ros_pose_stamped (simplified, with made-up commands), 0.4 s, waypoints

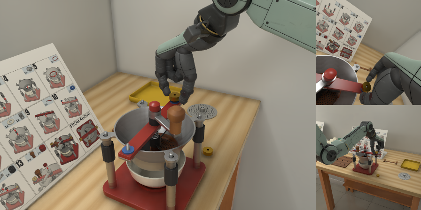R 702 -27 188, 0 1 -100, 98 -20 0, 18, tips 19 30 148, 20 82 150, 8 52 89, -13 48 79. Base. Camera 387 444 482, 53 -68 -50, -80 -61 -2
pose: {position: {x: 0.7022, y: -0.0266, z: 0.1881}, orientation: {x: -0.774, y: -0.633, z: -0.004, w: 0.004}}
gripper: {position: 0.0176}
thumb: {thumb_x: 0.0195, thumb_y: 0.0303, thumb_z: 0.1483}
index: {index_x: 0.0203, index_y: 0.0821, index_z: 0.1499}
middle: {middle_x: 0.0083, middle_y: 0.0519, middle_z: 0.0893}
ring: {ring_x: -0.0132, ring_y: 0.0480, ring_z: 0.0794}
base: {forward: 0.0000, left: 0.0000, turn_left: 0.000}

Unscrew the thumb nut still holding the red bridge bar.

pose: {position: {x: 0.7023, y: -0.0261, z: 0.1867}, orientation: {x: -0.911, y: -0.413, z: 0.000, w: 0.001}}
thumb: {thumb_x: 0.0196, thumb_y: 0.0301, thumb_z: 0.1483}
index: {index_x: 0.0202, index_y: 0.0814, index_z: 0.1498}
middle: {middle_x: 0.0082, middle_y: 0.0521, middle_z: 0.0896}
ring: {ring_x: -0.0132, ring_y: 0.0479, ring_z: 0.0795}
